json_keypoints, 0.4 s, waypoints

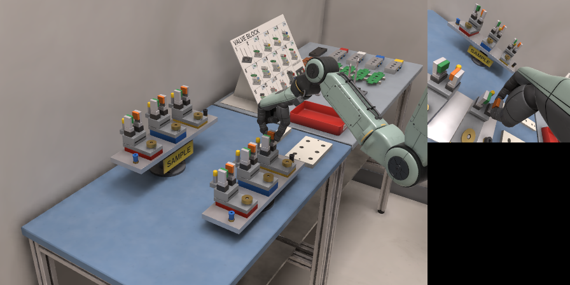R 527 -263 1010, 1 -1 -100, 96 -29 1, 5, tips 20 40 148, 21 74 150, 8 54 75, -13 51 68. Base. Camera 228 1074 1763, 29 -82 -50, -94 -34 0
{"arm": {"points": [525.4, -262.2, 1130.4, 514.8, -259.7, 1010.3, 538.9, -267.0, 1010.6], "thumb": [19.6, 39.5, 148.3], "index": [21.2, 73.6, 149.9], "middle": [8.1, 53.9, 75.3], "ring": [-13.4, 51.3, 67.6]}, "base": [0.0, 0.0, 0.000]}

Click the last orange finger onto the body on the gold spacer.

{"arm": {"points": [526.9, -262.3, 1123.4, 513.8, -258.9, 1003.4, 540.1, -266.8, 1003.5], "thumb": [19.6, 38.6, 148.3], "index": [20.2, 75.4, 150.0], "middle": [8.0, 53.5, 76.0], "ring": [-13.3, 50.9, 67.8]}, "base": [0.2, 0.0, 0.000]}
